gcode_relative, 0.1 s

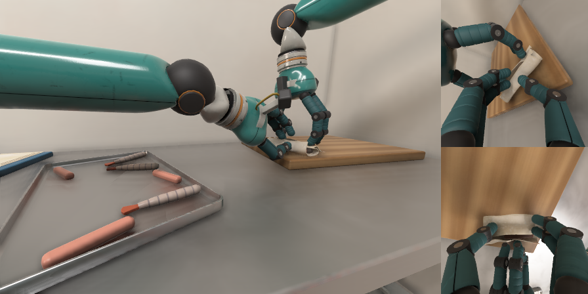R 499 -313 898, -10 -11 -99, -96 -26 13, 58, tips 0 -38 146, 12 36 146, -12 37 147. L 488 -271 899, 25 -89 -38, -52 21 -83, 11, tips 0 14 145, 12 -14 147, -12 -14 147. Base. Head -18 12. Camera 183 -28 958, 93 -30 -21, -31 -95 0

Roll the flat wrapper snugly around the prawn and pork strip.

T1 G91 G1 X0.0 Y0.0 Z0.0 A0.0 B0.0 C0.0 S57.9
T2 G91 G1 X-0.5 Y-1.6 Z0.9 A0.2 B0.0 C-0.3 S15.4
